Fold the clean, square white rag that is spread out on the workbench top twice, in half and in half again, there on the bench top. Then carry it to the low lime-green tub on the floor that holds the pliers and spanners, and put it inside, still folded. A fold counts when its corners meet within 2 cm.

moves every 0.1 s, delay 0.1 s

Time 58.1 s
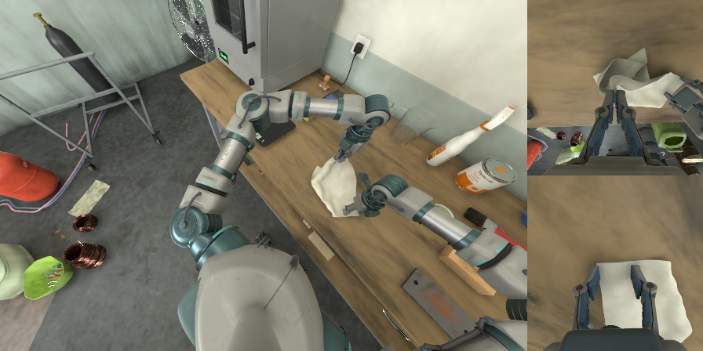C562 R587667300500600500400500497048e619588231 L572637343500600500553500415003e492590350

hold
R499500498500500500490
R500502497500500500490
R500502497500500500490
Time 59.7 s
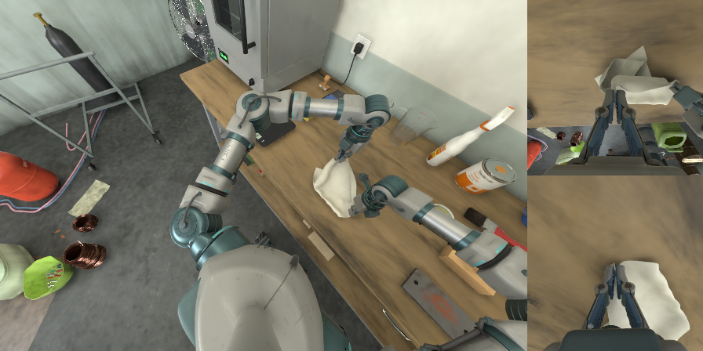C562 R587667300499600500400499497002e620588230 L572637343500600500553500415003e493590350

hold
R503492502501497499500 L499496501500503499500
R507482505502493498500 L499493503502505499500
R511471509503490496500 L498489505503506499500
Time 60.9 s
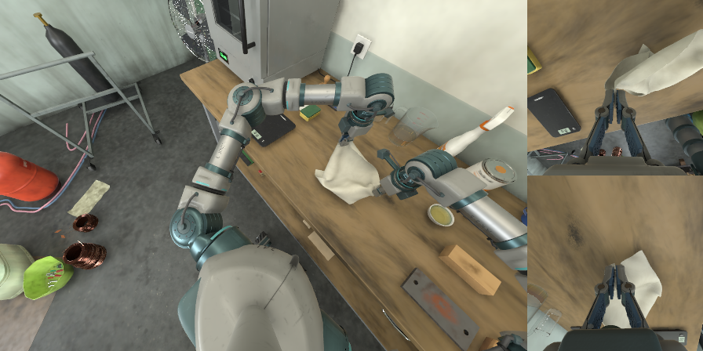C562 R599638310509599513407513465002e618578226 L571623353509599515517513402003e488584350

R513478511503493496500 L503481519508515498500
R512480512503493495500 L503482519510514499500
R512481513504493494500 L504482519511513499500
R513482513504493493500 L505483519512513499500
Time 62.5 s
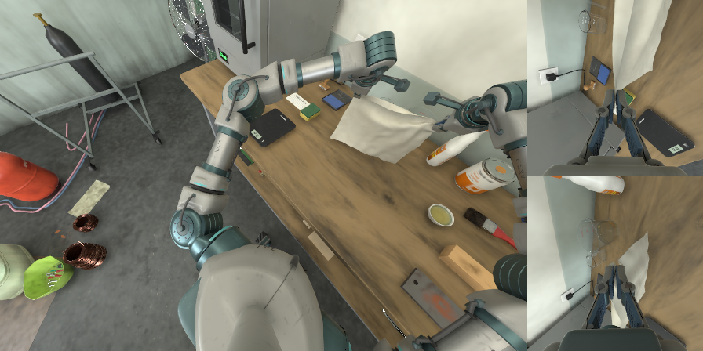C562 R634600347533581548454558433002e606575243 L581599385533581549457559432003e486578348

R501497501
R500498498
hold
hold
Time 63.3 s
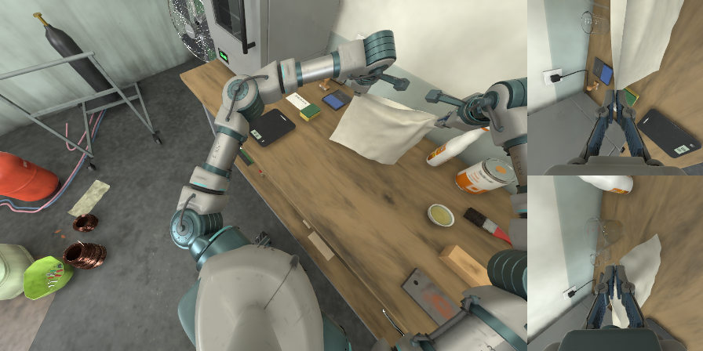C562 R636599349533580550456560433002e606576245 L581599385534580550456560433003e486578348

hold
hold
hold
hold
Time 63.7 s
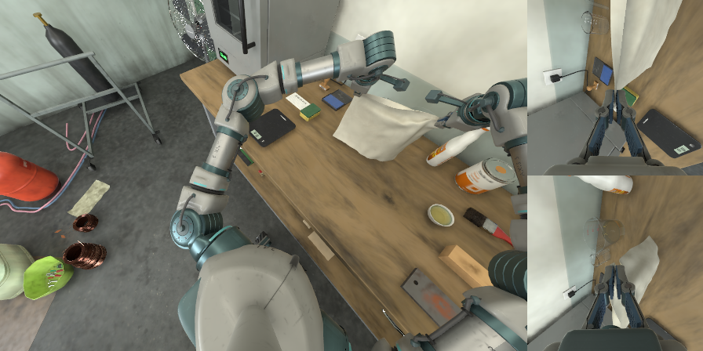C562 R636599349533580550456560433002e606576244 L581599385534580550456560433003e486578348

hold
hold
hold
hold
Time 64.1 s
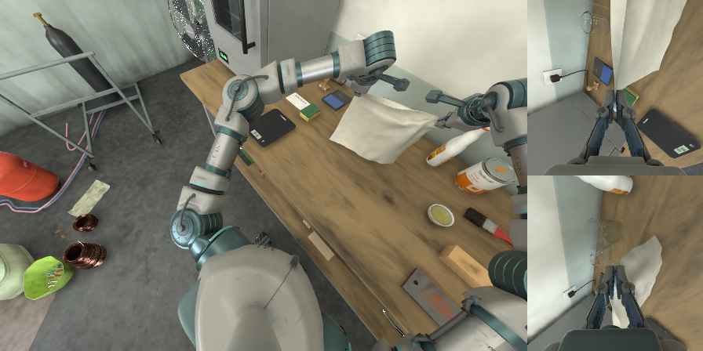C562 R636599349533580550456560433002e606576244 L581599385534580550456560433003e486578348

hold
hold
hold
hold
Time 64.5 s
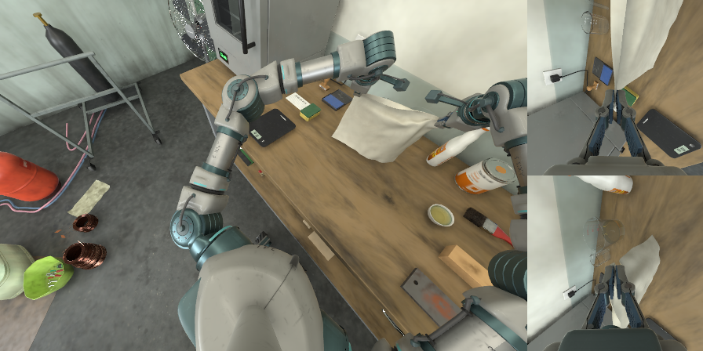C562 R636599349533580550456560433002e606576244 L581599385534580550456560433003e486578348

hold
hold
hold
hold
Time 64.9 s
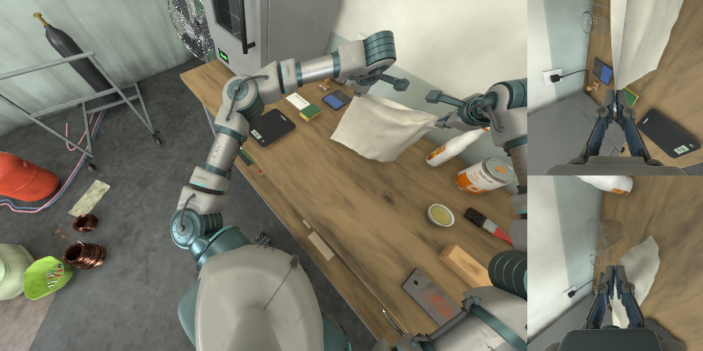C562 R636599349533580550456560433002e606576244 L581599385534580550456560433003e486578348

hold
hold
hold
hold
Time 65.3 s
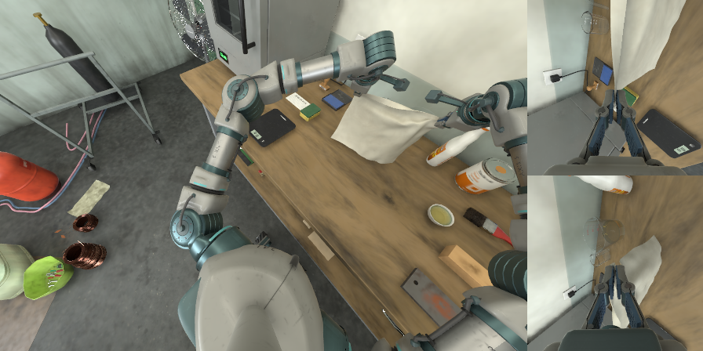C562 R636599349533580550456560433002e606576244 L581599385534580550456560433003e486578348

hold
hold
hold
hold
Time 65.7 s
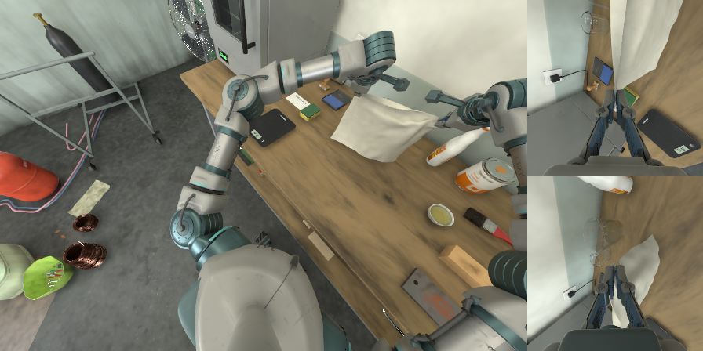C562 R636599349533580550456560433002e606576244 L581599385534580550456560433003e486578348

hold
hold
hold
hold
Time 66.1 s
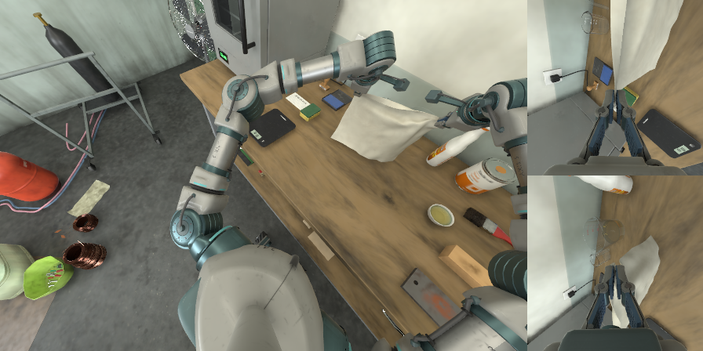C562 R636599349533580550456560433002e606576244 L581599385534580550456560433003e486578348

hold
hold
hold
R498499497 L499499498
R495504491 L495505492
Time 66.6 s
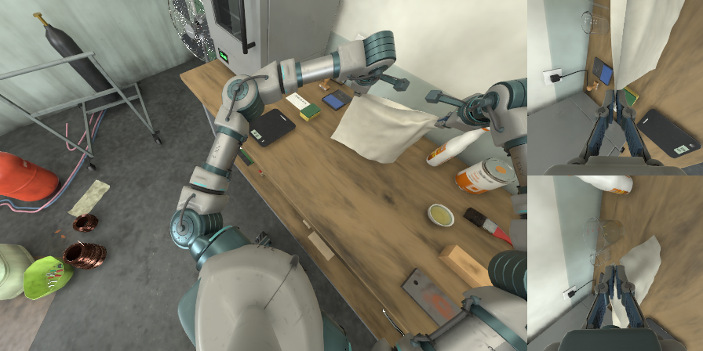C562 R636599349533580550456560433002e606576244 L581599385534580550456560433003e486578348

R490510484e510499483 L490511485501500500500
R486517476501499500500e516499475 L485516478
R483522471 L482520473
R482526469499500501500 L480525471e482504507
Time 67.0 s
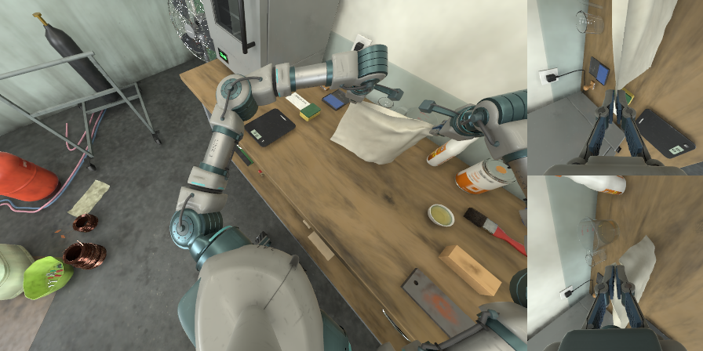C562 R632604343534579551457561433002e611574236 L578604380534579551456561434003e481579350

R481528469498500502500 L479529471498500501500e484507507
R481529470496500503500 L479528471496500503500e488508506
R482529472495500503500 L480526471495500504500
R482529472495500503500 L480526471495500503500
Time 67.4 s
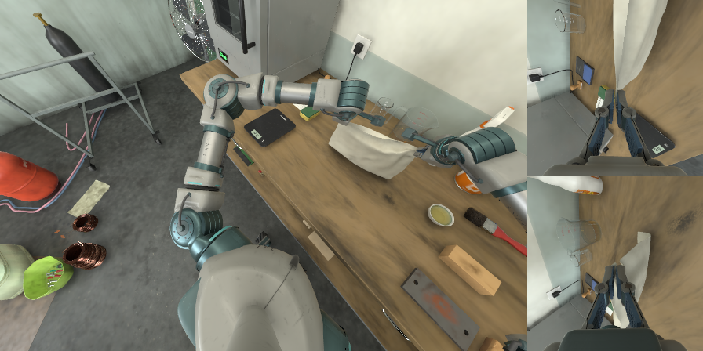C562 R624616330532581549456559432002e617576224 L569616367533581549455559433003e472581353

R481529470495500503500 L479528471495500503500
R481529470495500503500 L480529471495500504500
R483530471494500503500e506508490 L481530472495500504500
R483530472493500504500e504506493 L482532473494500505500
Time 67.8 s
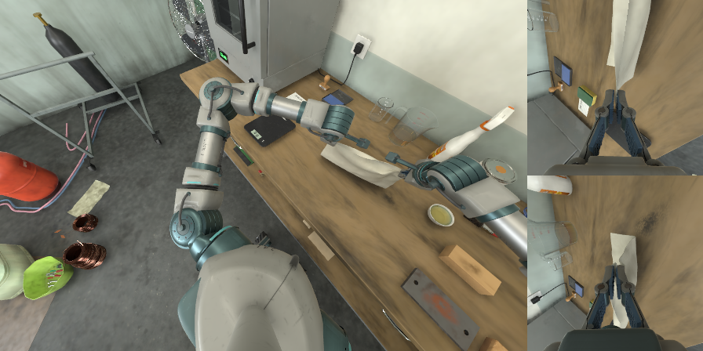C562 R616629318529585544454553429002e621579217 L561628355530585543453553429003e468585356

R482531473492500505500 L481533474493499505500
R482532474492500505500 L482532474492499505500
R482533474492501505500 L483533474492500506500
R483532474491500505500 L484532474492500506500e503511503
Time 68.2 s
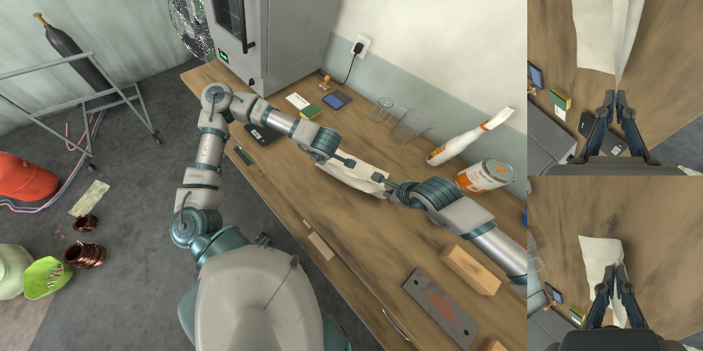C562 R608643307523591536451542424002e623582213 L553643344524591535450543424003e467590357

R483531473491500506500 L483532473491500506500
R483528473492500506500 L482529471491500506500
R484525474492500505500e503509499 L482525471493500505500
R486520478493500504500e502506500 L485519476494500504500
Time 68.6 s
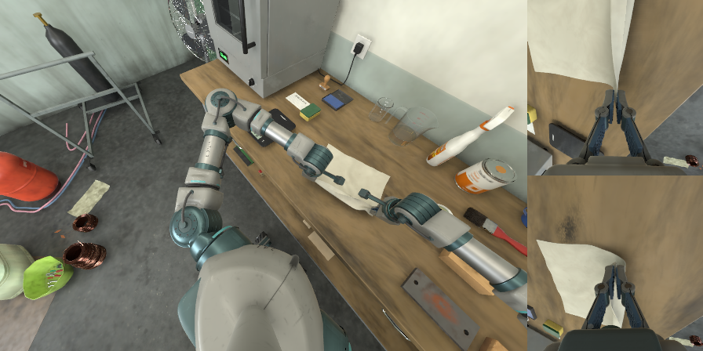C562 R601657295515596524448529420002e625587211 L546657332516596524447528420003e469595359

R488515482495500503515e501505501 L488513481494500503513
R491508488496500502514 L491507487495500503500
R493503491496500503521 L494503491496500503523
R493501490494500504500 L493502490495500504500
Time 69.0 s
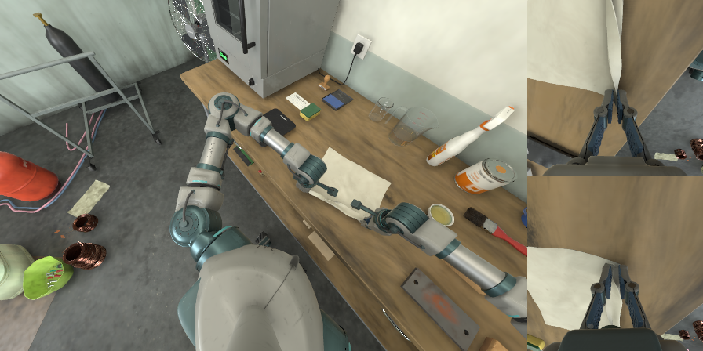C562 R596664288511598517447520418016e626589211 L541664324511598516446519418011e469599359

R493501487493500504510 L491501487493500505504
R490499484492500505500 L490498485492500505500
R489496484492500505500 L489495485493500504500
R490490486494500504500 L490490486494500503500
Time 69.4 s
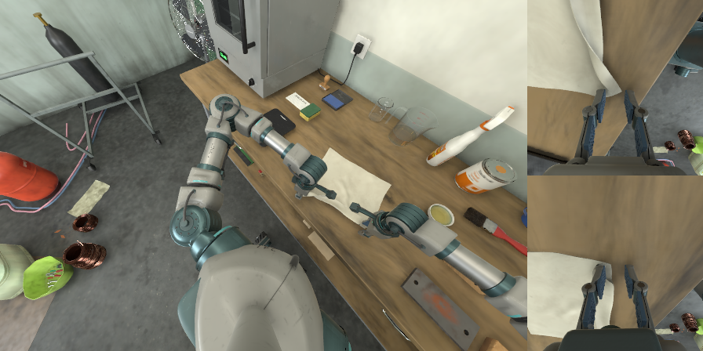C562 R592665282504600507446508417029e626590210 L537665319504600507445508417029e470600359

R492484489496500502507 L492484488496500503507
R496477495498500501500 L497476495
R501472503499500501505 L503472503499500501506
R509473515e495488508 L510473515e499487497
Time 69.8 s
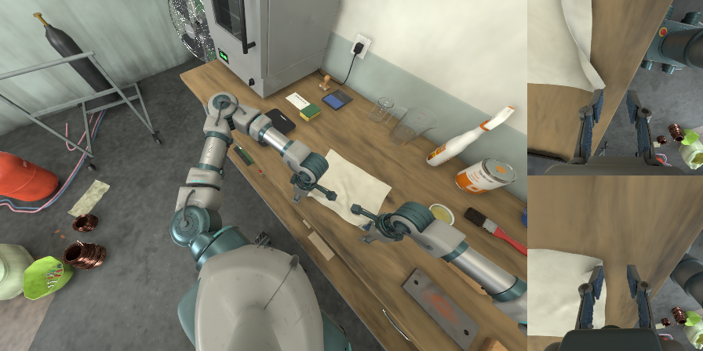C562 R589659278500600501445501416036e625587209 L535658314501600501445501417036e469597359

R516477526 L516478525
R519484533 L521486532
R521491537500500499505 L524493536500500500504
R522495537 L525496538
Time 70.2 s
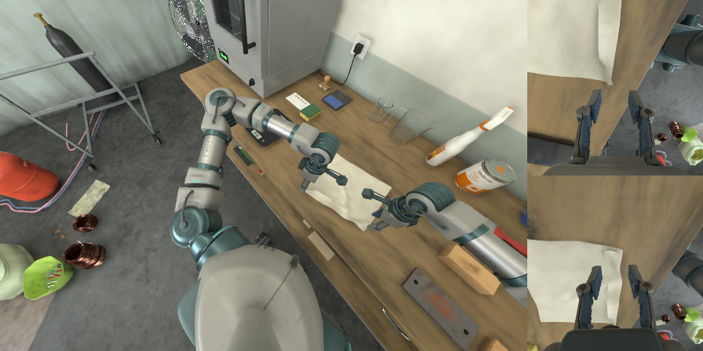C562 R596649289499600500445500416041e623584214 L542649325500600500445500417042e469594359

R522495535 L524495537
R521495530e493503524 L520494532
R519497525e493502521 L515495527
R514497520 L512496521
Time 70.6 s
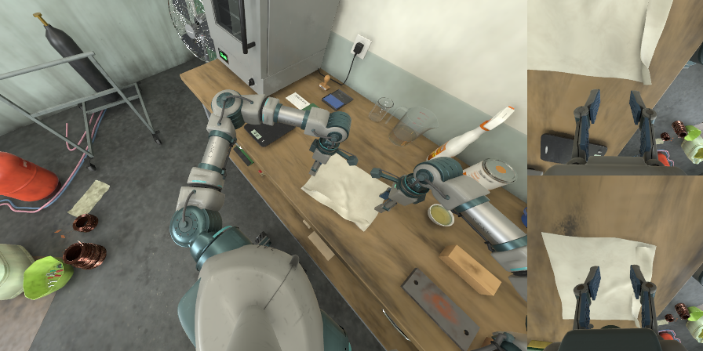C562 R606648304499600499445499416046e620585225 L552647340500600499445499416046e474595358

R509497515501500499505 L510496516502500499505
R505498507 L505498509
hold
R499498499501500500497 L499498498500500500497
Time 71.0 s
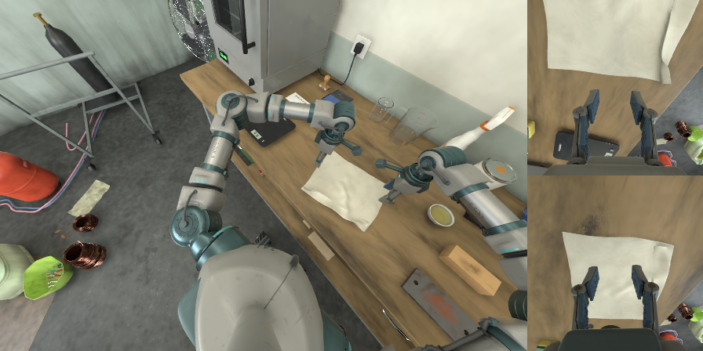C562 R610647311500600500445500416051e618586231 L556646348500600500445500417051e476595357

L499498498
hold
R500499499
hold
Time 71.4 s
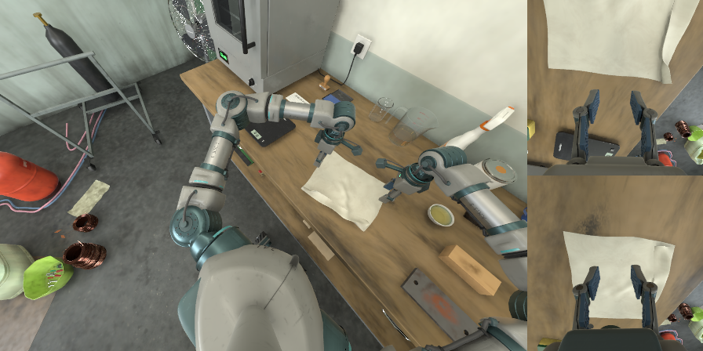C562 R610647311500600500446500416048e618586231 L556646348500600500445500417048e476596357

hold
R498507491500503500500 L502507496500503500500
R497517483500507500500 L504517494500507500500
R497524480500509499500 L506525494500509500500e508511500
R498526480500510499500 L506528494500510499500
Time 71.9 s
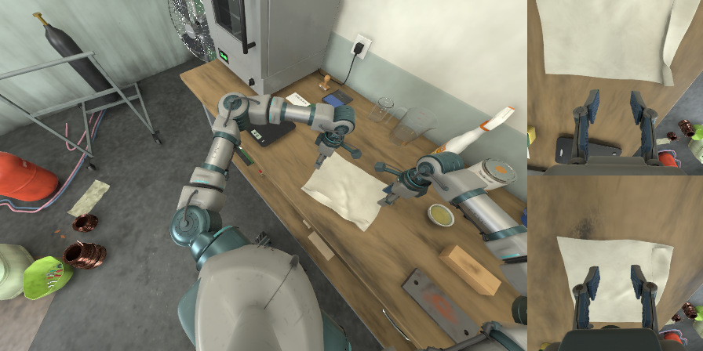C562 R610651307500600500441500419048e620587228 L558650347500600500441500420048e478598357

R498526483499507500500 L504527495501507500500
R498524488 L502525496
R498518493 L501520497
R498512496 L499514498
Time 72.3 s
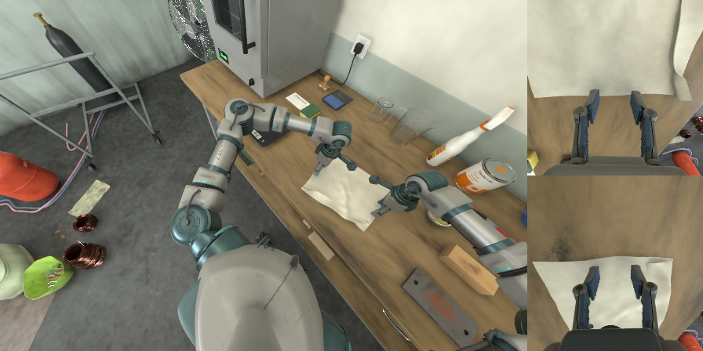C562 R609663301501600499434500425048e623591224 L560663345500600500433500426048e480603357

R499506498 L498506499
hold
L499498499
hold
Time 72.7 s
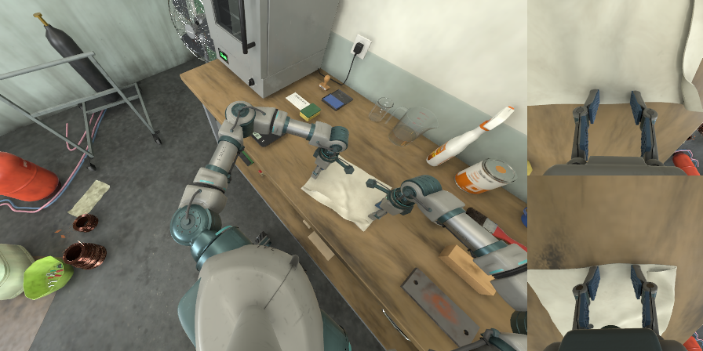C562 R609667300501600499434500425048e623593224 L560667345500600501433500426048e480605358

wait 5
L499500499
R499500500 L499501499
R499502500 L499502499
R499503499 L499503500
R499502499500500500490 L499503499500500500490
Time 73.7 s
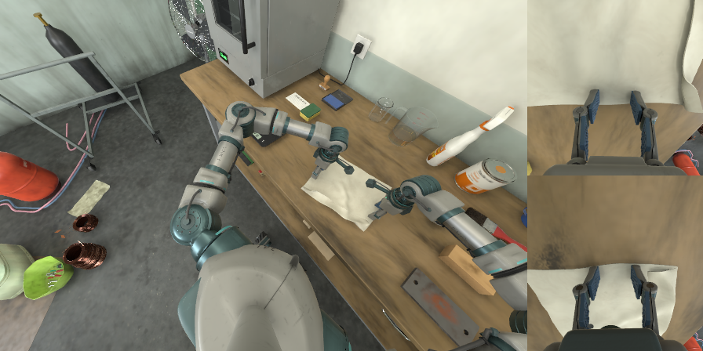C562 R609667300500600499434500425048e624593224 L560668345500600501433500426048e481605358

R500502498 L500502499
R501503498500500500490 L501502499500500500490
R501503498500500500490 L501503499500500500490
R501503499500500500490 L501503500500500499490
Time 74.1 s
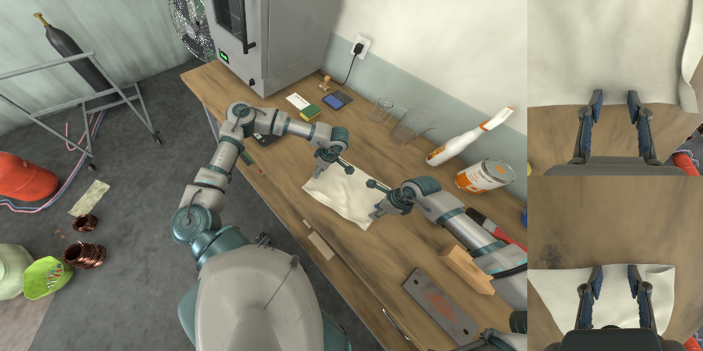C562 R610667300500600500434500425039e624594224 L560667345500600500433500426039e482605358

R501503499500500500490 L500503500500500499490
R500503500500500500490 L499503501500500500490
R500503500500500500490 L499503501500500500490
R500503500500500500490 L499503501500500500490
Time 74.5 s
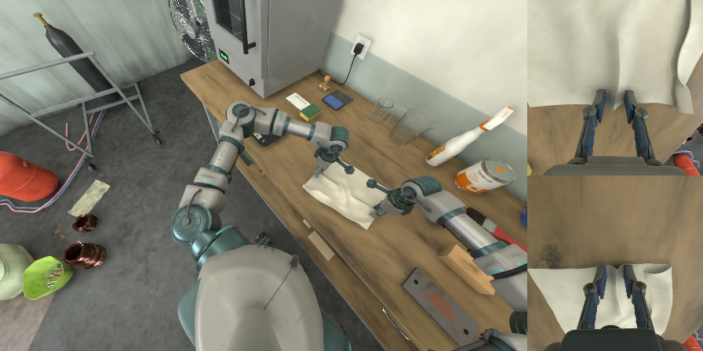C562 R610667301500600500434500425021e624594224 L561667345500600500433500426027e482605358

R500503499500500500490 L499502500500500500490
R500502498500500500494 L500502500501500500491
R501502498 L501502499501500500495
L500502499
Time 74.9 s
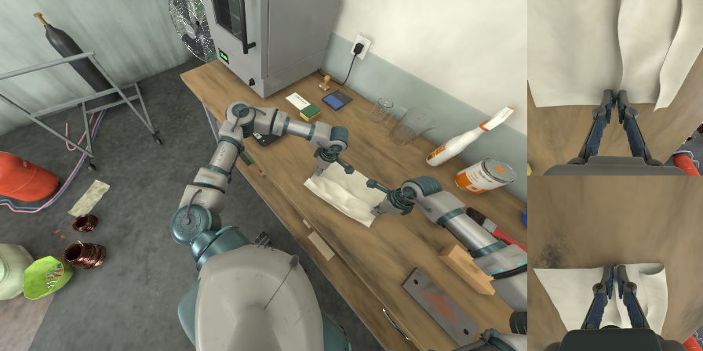C562 R610667300500600500434500425004e624594224 L560667345500600500433500426008e481605358

R500502499
L499502500
hold
R500502499499500500495
hold
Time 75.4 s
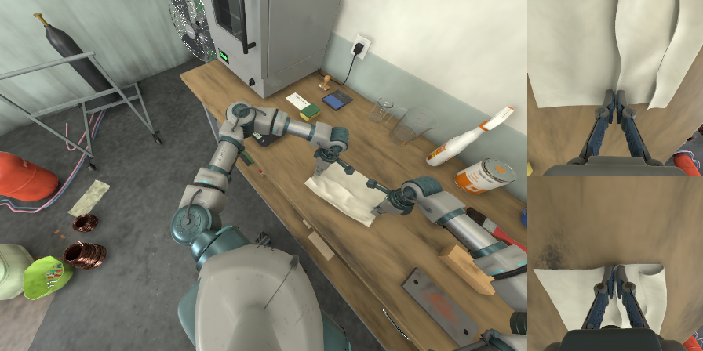C562 R610667300500600500434500425004e624594224 L560667344501600500433501426003e481605358

hold
hold
hold
R502494503500499500500 L499493502500498500500
R505485507500497500500 L500483504500497500500
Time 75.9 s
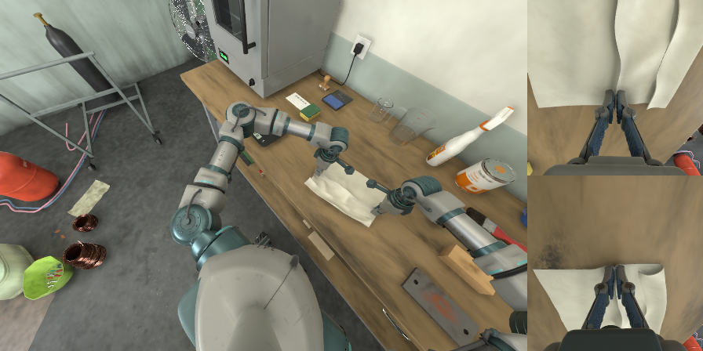C562 R610667300500600500434500425002e624594224 L560667344501600500433501426003e481605358

R507474511500496499500 L501473505500497500500
R508465513500496499500 L502467505500496500500
R509460515500495500500 L502462507500495500500
R510459518501494500500 L503460511500494500500
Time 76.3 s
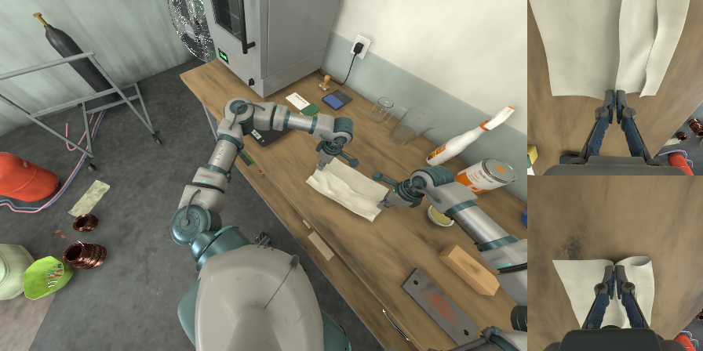C562 R612657304500600499437500422002e622590226 L561657346500600500437501422003e480601357

R511460520503495498500 L506460515502495498500
R512462520505497496500 L510461518505497496500
R514464522507499494500 L513462521508499495500
R515467524508500494500e488487514 L515465522509499495500
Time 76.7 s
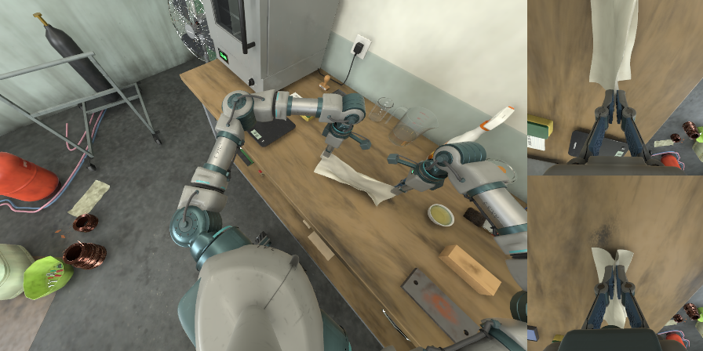C562 R618640313502600503443504418002e618585231 L564640353503600503443505418003e482593355

R513472523508500494500e489490514 L513470520508500495500
R510477519507500495500 L510477516507500496500
R505487511504500497500 L504487509504500497500
hold
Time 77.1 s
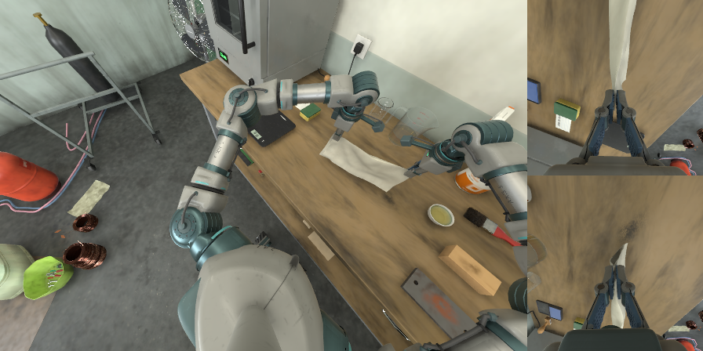C562 R624628323510599514444517419002e614580235 L570627362510598515444518419003e485587352

L499499499
hold
hold
hold
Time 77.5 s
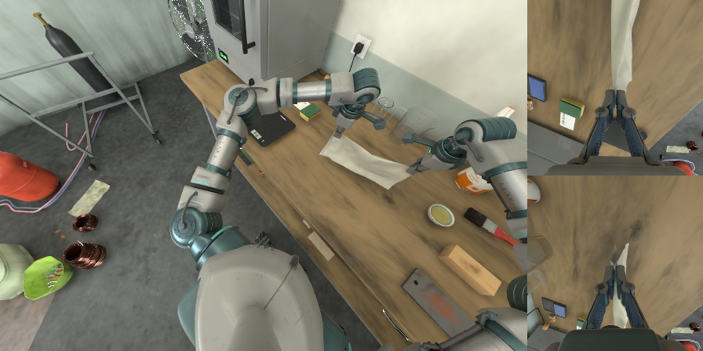C562 R624627324511598515444519419002e614580236 L570626363511598516444519420003e484587352

hold
hold
hold
L499498499
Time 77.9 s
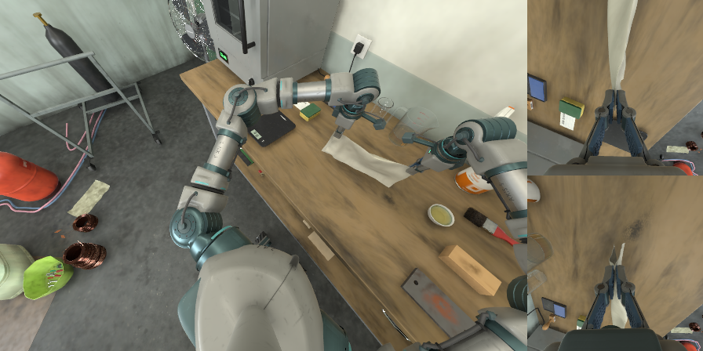C562 R624627324511598515444519419002e614580236 L570626363511598516444520420003e484587352

hold
hold
hold
hold
